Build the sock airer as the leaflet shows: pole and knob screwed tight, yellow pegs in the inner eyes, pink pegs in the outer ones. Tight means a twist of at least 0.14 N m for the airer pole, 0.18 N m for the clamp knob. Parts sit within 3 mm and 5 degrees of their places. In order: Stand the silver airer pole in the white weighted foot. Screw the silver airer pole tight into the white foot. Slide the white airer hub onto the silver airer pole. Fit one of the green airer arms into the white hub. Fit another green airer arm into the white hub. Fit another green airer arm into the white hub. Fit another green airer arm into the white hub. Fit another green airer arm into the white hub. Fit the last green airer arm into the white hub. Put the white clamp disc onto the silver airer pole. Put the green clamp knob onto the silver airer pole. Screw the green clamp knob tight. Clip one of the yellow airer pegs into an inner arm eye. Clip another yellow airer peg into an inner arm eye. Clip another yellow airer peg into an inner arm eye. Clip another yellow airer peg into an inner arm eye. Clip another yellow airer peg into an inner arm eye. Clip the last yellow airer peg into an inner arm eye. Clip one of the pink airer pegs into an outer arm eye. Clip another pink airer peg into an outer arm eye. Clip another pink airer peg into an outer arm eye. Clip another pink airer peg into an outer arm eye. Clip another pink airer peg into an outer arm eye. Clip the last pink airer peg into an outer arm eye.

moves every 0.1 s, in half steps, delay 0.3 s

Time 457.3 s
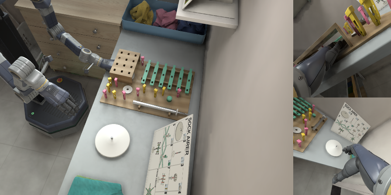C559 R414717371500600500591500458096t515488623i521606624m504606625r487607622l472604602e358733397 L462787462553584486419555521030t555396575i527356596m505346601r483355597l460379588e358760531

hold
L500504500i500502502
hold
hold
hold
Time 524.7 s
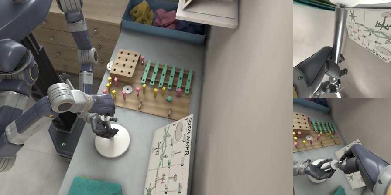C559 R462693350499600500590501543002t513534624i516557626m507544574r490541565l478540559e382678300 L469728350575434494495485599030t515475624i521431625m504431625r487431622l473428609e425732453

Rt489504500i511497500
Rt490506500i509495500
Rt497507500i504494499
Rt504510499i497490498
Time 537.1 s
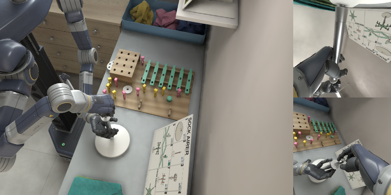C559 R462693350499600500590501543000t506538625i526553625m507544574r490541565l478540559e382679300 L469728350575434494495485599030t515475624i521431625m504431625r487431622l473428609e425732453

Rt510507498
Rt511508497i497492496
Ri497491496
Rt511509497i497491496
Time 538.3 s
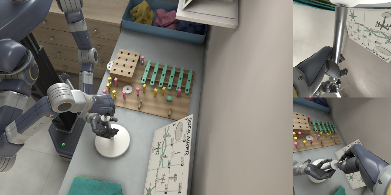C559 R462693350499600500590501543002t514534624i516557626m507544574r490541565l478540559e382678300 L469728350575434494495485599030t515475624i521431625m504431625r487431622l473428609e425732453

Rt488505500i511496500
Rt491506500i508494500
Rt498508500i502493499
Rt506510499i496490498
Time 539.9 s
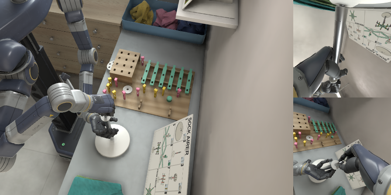C559 R462693350499600500590501543000t509536624i518554626m507544574r490541565l478540559e382678300 L469728350575434494495485599030t515475624i521431625m504431625r487431622l473428609e425732453

Rt504494500i499506500
Rt499496500i502504500
Rt493499500i506501500
Rt489504500i510497500
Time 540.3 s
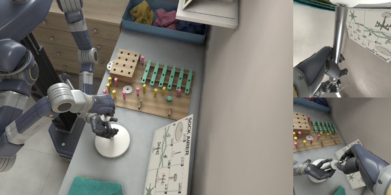C559 R462694350499600500590501543004t516532624i516559626m507544574r490541565l478540559e382678300 L469728350575434494495485599030t515475624i521431625m504431625r487431622l473428609e425732453

Rt489506500i510495500
Rt495507500i505494500
Rt503509499i498491498
Rt509512498i494488496
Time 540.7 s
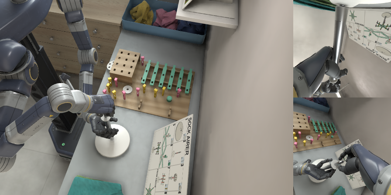C559 R462694350499600500590501543006t507531625i524559626m507544574r490541565l478540559e382679300 L469728350575434494495485599030t515475624i521431625m504431625r487431622l473428609e425732453

Rt510511498i495488496
Rt510506499i497493498
Ri497493498
Rt510507498i496493497
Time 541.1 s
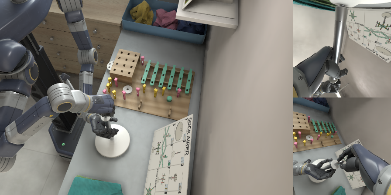C559 R462694350499600500590501543000t507539624i524552625m507544574r490541565l478540559e382679300 L469728350575434494495485599030t515475624i521431625m504431625r487431622l473428609e425732453

Ri496492496
Rt511509497
Ri497491496
Rt511511496
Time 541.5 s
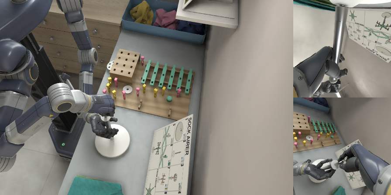C559 R462693350499600500590501543000t508538624i522553626m507544574r490541565l478540559e382678300 L469728350575434494495485599030t515475624i521431625m504431625r487431622l473428609e425732453

hold
Rt510512496
Rt506497500i499504500
Rt505494500i499507500
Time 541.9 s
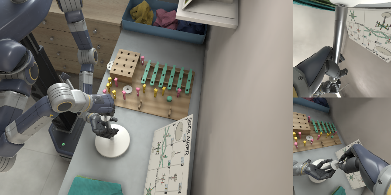C559 R462693350499600500590501543000t510535624i517554626m507544574r490541565l478540559e382678300 L469728350575434494495485599030t515475624i521431625m504431625r487431622l473428609e425732453

Rt502495500i500506500
Rt495497500i504503500
Rt490501500i509499500
R499502502t488505500i510495500
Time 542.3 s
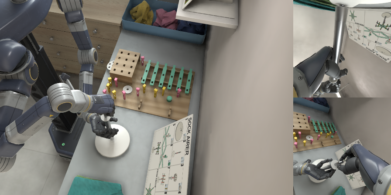C559 R462694350499600500590501543005t516532624i516559625m507544574r490541565l478540559e382678300 L469728350575434494495485599030t515475624i521431625m504431625r487431622l473428609e425732453

Rt493507500i507494500
Rt500508500i501492499
Rt507511499i496489497
Rt510512498i494488496
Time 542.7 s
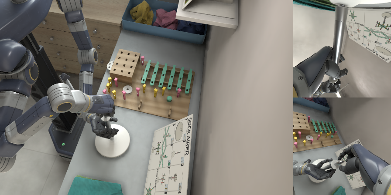C559 R462694350499600500590501543004t505533625i526558626m507544574r490541565l478540559e382679300 L469728350575434494495485599030t515475624i521431625m504431625r487431622l473428609e425732453

Rt510506499i495492498
Rt510506499i496493498
Rt510506498i497493497
hold
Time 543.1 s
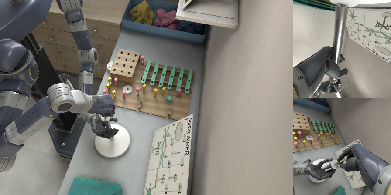C559 R462694350499600500590501543000t507539624i524552625m507544574r490541565l478540559e382679300 L469728350575434494495485599030t515475624i521431625m504431625r487431622l473428609e425732453

Rt511509497i497492496
hold
Rt511510497i497491496
Rt511511496
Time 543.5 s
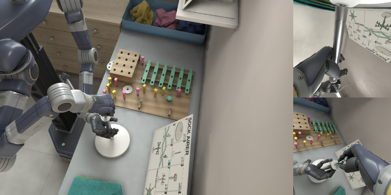C559 R462693350499600500590501543000t508537624i522552625m507544574r490541565l478540559e382679300 L469728350575434494495485599030t515475624i521431625m504431625r487431622l473428609e425732453

hold
Rt506498500i498503500
Rt505495500i499506500
Rt504494500i499506500
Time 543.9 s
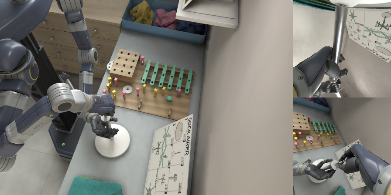C559 R462693350499600500590501543000t511535624i517554626m507544574r490541565l478540559e382679300 L469728350575434494495485599030t515475624i521431625m504431625r487431622l473428609e425732453

Rt498496500i502504500
Rt492500500i507500500
Rt488504500i510497500
Rt490506500i510495500
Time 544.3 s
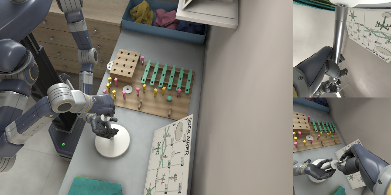C559 R462694350499600500590501543007t516530624i516560625m507544574r490541565l478540559e382679300 L469728350575434494495485599030t515475624i521431625m504431625r487431622l473428609e425732453

Rt497507500i504493500
Rt504510499i497490498
Rt510512498i494487496
Rt511507499i495491497
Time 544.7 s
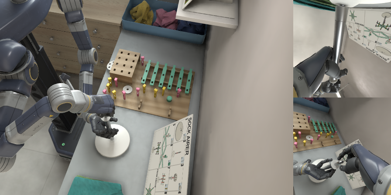C559 R462694350499600500590501543002t504534624i527557626m507544574r490541565l478540559e382679300 L469728350575434494495485599030t515475624i521431625m504431625r487431622l473428609e425732453

hold
R499504502i496493497
Rt510507498
Ri497492496
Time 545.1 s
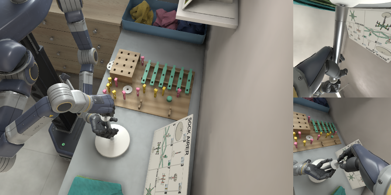C559 R462694350499600500590501543000t508539624i524552625m507544574r490541565l478540559e382679300 L469728350575434494495485599030t515475624i521431625m504431625r487431622l473428609e425732453

Rt511509497i497492496
Ri497491496
Rt511510496
Rt511511496i499490496
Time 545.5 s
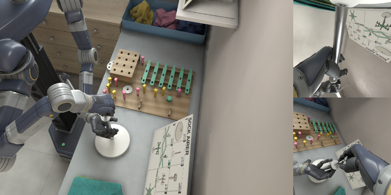C559 R462694350499600500590501543000t508537624i521553625m507544574r490541565l478540559e382679300 L469728350575434494495485599030t515475624i521431625m504431625r487431622l473428609e425732453

Rt507498500i498503500
Rt506496500i498505500
Rt505494500i499506500
Rt500496500i500504500
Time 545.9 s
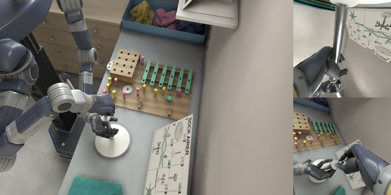C559 R462694350499600500590501543000t511535624i517555626m507544574r490541565l478540559e382679300 L469728350575434494495485599030t515475624i521431625m504431625r487431622l473428609e425732453

Rt494498500i505501500
Rt489503500i509498500
Rt489506500i511495500
Rt494507500i506494500
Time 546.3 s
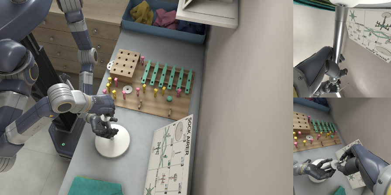C559 R462694350499600500590501543008t515530624i516561626m507544574r490541565l478540559e382679300 L469728350575434494495485599030t515475624i521431625m504431625r487431622l473428609e425732453

Rt502508500i500492499
Rt508511499i495488497
Rt510511498i494488496
Rt510506499i496492497
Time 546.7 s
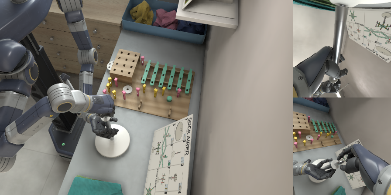C559 R462694350499600500590501543000t504536624i527556626m507544574r490541565l478540559e382679300 L469728350575434494495485599030t515475624i521431625m504431625r487431622l473428609e425732453

hold
Rt510507499i497493497
Rt510508498i496492497
Rt511508497i496492496
Rt511509497
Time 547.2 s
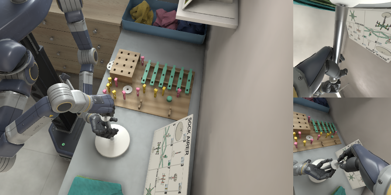C559 R462694350499600500590501543000t507538624i524552625m507544574r490541565l478540559e382679300 L469728350575434494495485599030t515475624i521431625m504431625r487431622l473428609e425732453

Rt511510496i497490495
Ri498490496
Rt510512496
Rt505498500i499503500
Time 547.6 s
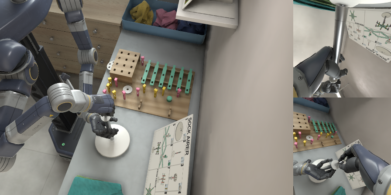C559 R462694350499600500590501543000t509536624i520554626m507544574r490541565l478540559e382679300 L469728350575434494495485599030t515475624i521431625m504431625r487431622l473428609e425732453

Rt504495500i499506500
Rt503495500
Rt497497500i504503500
Rt491500500i508499500
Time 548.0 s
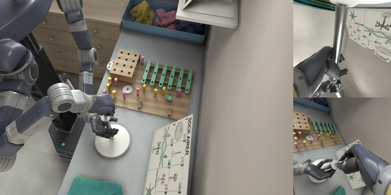C559 R462694350499600500590501543000t513535624i516556626m507544574r490541565l478540559e382679300 L469728350575434494495485599030t515475624i521431625m504431625r487431622l473428609e425732453

R499502502t488504500i510496500
Rt491506500i508494500
Rt498508500i502493499
Rt506510499i497490498
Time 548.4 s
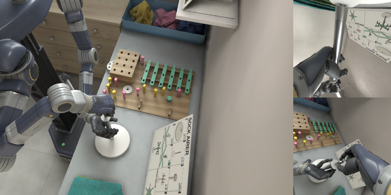C559 R462694350499600500590501543007t512530624i520561626m507544574r490541565l478540559e382679300 L469728350575434494495485599030t515475624i521431625m504431625r487431622l473428609e425732453

Rt510512498i494488496
Rt511506499i496492497
Rt510506499
Ri497493497
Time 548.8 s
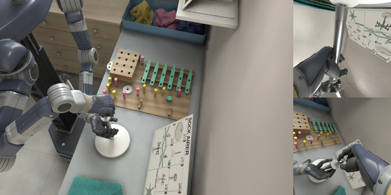C559 R462694350499600500590501543000t506538624i526553625m507544574r490541565l478540559e382679300 L469728350575434494495485599030t515475624i521431625m504431625r487431622l473428609e425732453

Rt510507498
Ri496492496
Rt511509497
Ri497491496
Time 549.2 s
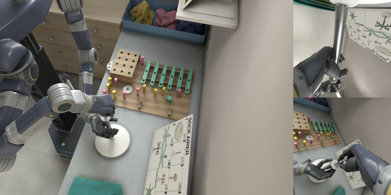C559 R462694350499600500590501543000t508539624i523552625m507544574r490541565l478540559e382679300 L469728350575434494495485599030t515475624i521431625m504431625r487431622l473428609e425732453

Rt511510496i498490496
Rt511511496
Rt507497500i498503500
Rt505495500i498506500
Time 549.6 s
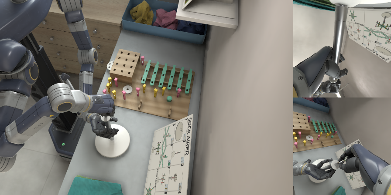C559 R462694350499600500590501543000t509537624i519554625m507544574r490541565l478540559e382679300 L469728350575434494495485599030t515475624i521431625m504431625r487431622l473428609e425732453

Rt504494500i499506500
Rt499496500i501504500
Rt493499500i506501500
Rt489503500i510497500
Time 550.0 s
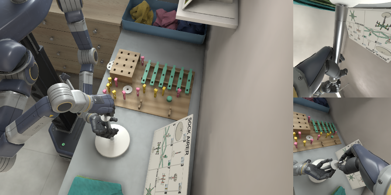C559 R462694350499600500590501543003t515533624i516558625m507544574r490541565l478540559e382679300 L469728350575434494495485599030t515475624i521431625m504431625r487431622l473428609e425732453

Rt489506500i510495500
Rt495507500i505493500
Rt503509500i498491499
Rt509512499i494488497
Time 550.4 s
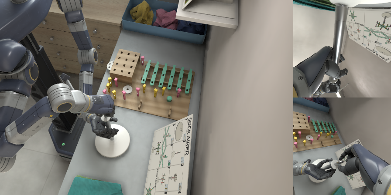C559 R462694350499600500590501543007t509530624i522560625m507544574r490541565l478540559e382679301 L469728350575434494495485599030t515475624i521431625m504431625r487431622l473428609e425732453

Rt510511498i495488496
Rt510506499i497493497
Ri497493497
Rt510506498
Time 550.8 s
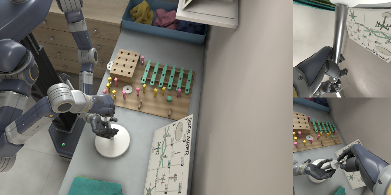C559 R462694350499600500590501543000t506539624i525552625m507544574r490541565l478540559e382679300 L469728350575434494495485599030t515475624i521431625m504431625r487431622l473428609e425732453

Rt510507497i496492496
Rt511508497
Rt511509497i497491496
Rt511510497i498490496
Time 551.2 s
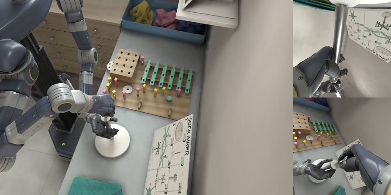C559 R462694350499600500590501543000t508538624i523553626m507544574r490541565l478540559e382679300 L469728350575434494495485599030t515475624i521431625m504431625r487431622l473428609e425732453

Ri498490496
Rt510512496
Rt505496500i498504500
Rt505494500i499507500
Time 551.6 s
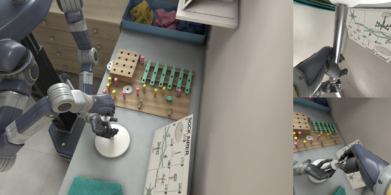C559 R462694350499600500590501543000t510536624i519554626m507544574r490541565l478540559e382679300 L469728350575434494495485599030t515475624i521431625m504431625r487431622l473428609e425732453

Rt502494500i500506500
Rt495497500i504503500
Rt490502500i509498500
Rt488505500i510495500
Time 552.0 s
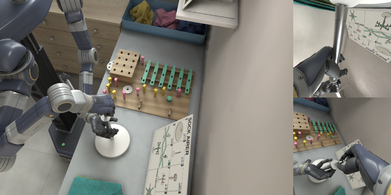C559 R462694350499600500590501543004t515533624i516558625m507544574r490541565l478540559e382679300 L469728350575434494495485599030t515475624i521431625m504431625r487431622l473428609e425732453

Rt493507500i507494500
Rt500508500i501492499
Rt507511499i496489497
Rt510512498i494488496
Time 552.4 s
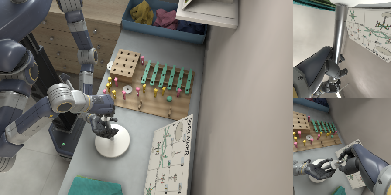C559 R462694350499600500590501543005t507532624i524559626m507544574r490541565l478540559e382679301 L469728350575434494495485599030t515475624i521431625m504431625r487431622l473428609e425732453

Rt510506499i496492498
Ri497493498
Rt510506498i497493497
Rt510507498i496493496
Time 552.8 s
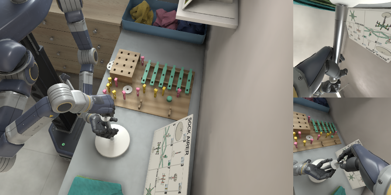C559 R462694350499600500590501543000t507539624i524551625m507544574r490541565l478540559e382679300 L469728350575434494495485599030t515475624i521431625m504431625r487431622l473428609e425732453

Rt510508497
Rt511509497i497492496
Ri498491496
Rt511511496
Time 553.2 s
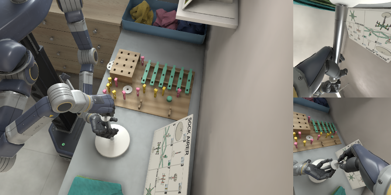C559 R462694350499600500590501543000t508538624i522552625m507544574r490541565l478540559e382679300 L469728350575434494495485599030t515475624i521431625m504431625r487431622l473428609e425732453

Ri499490496
Rt506497500i498503500
Rt505494501i498506501
Ri499506500
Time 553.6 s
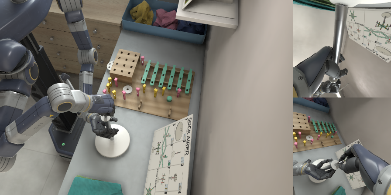C559 R462694350499600500590501543000t510536624i518554625m507544574r490541565l478540559e382679300 L469728350575434494495485599030t515475624i521431625m504431625r487431622l473428609e425732453

Rt498496500i502504500
Rt492500500i507500500
Rt488504500i510497501
Rt490506500i509495500
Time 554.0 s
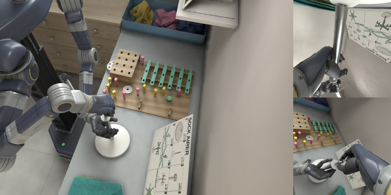C559 R462694350499600500590501543006t516531625i516559626m507544574r490541565l478540559e382679300 L469728350575434494495485599030t515475624i521431625m504431625r487431622l473428609e425732453

Rt497507499i504493499
Rt505510499i498490498
Rt509512498i494488496
Rt511507499i495491497
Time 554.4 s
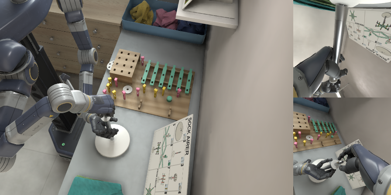C559 R462694350499600500590501543003t505533625i526558626m507544574r490541565l478540559e382679301 L469728350575434494495485599030t515475624i521431625m504431625r487431622l473428609e425732453

Ri496493497
hold
Rt510507498i497493497
Ri497492496
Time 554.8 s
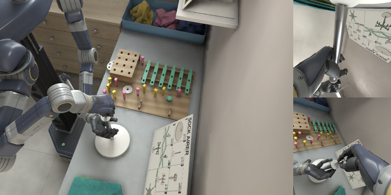C559 R462694350499600500590501543000t507539624i524552625m507544574r490541565l478540559e382679300 L469728350575434494495485599030t515475624i521431625m504431625r487431622l473428609e425732453

Rt511509497i497492496
Ri497491496
Rt511510496i497491496
hold
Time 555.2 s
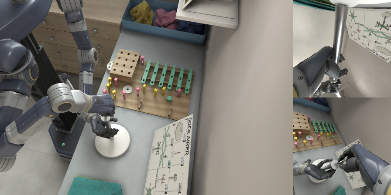C559 R462694350499600500590501543000t508538624i522553625m507544574r490541565l478540559e382679300 L469728350575434494495485599030t515475624i521431625m504431625r487431622l473428609e425732453

Rt507498500i498503500
Rt506496500i499505500
R498504501t504494500i499506500
Rt499496500i500504500
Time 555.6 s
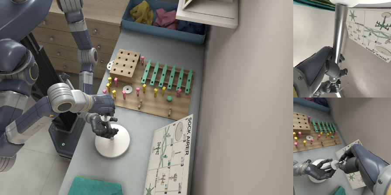C559 R462694350499600500590501543000t511535624i517554625m507544574r490541565l478540559e382679300 L469728350575434494495485599030t515475624i521431625m504431625r487431622l473428609e425732453

Rt493498500i505502500
Rt489503500i509498500
Rt489506500i510495500
Rt494507500i506494500
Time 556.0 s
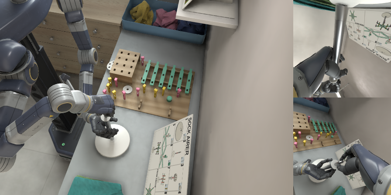C559 R462694350499600500590501543007t516530624i516560625m507544574r490541565l478540559e382679301 L469728350575434494495485599030t515475624i521431625m504431625r487431622l473428609e425732453

Rt502508500i500492499
Rt508511499i495489497
Rt510511498i494488496
Rt510506499i497493498
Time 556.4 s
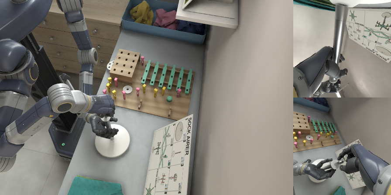C559 R462694350499600500590501543001t504534624i527557625m507544574r490541565l478540559e382679301 L469728350575434494495485599030t515475624i521431625m504431625r487431622l473428609e425732453

Ri498493498
Rt510506498i497493497
Rt510507497
Rt510508497i496492496
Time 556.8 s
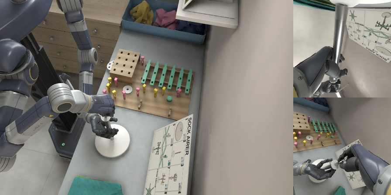C559 R462694350499600500590501543000t507539624i523552625m507544574r490541565l478540559e382679300 L469728350575434494495485599030t515475624i521431625m504431625r487431622l473428609e425732453

Rt510509497
Rt511510497i498491496
Rt510511496
hold
